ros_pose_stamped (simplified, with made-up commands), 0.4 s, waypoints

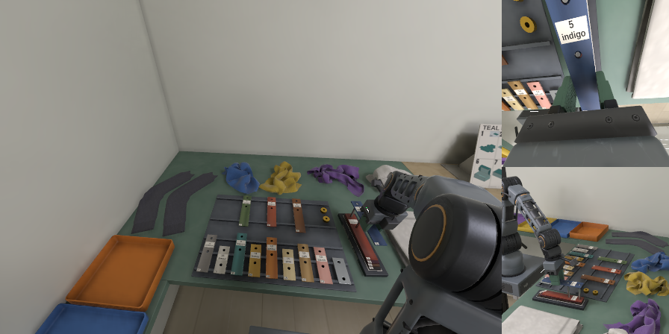R 448 -172 111, 13 1 -99, 9 -100 0, 35. Base. Camera 27 176 628, 80 9 -60, 11 -99 0
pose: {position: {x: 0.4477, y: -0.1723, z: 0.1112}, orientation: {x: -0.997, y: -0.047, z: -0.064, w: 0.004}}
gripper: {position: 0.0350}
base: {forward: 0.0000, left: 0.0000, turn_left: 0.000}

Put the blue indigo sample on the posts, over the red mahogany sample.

pose: {position: {x: 0.4477, y: -0.1723, z: 0.0992}, orientation: {x: -0.997, y: -0.047, z: -0.064, w: 0.004}}
gripper: {position: 0.0294}
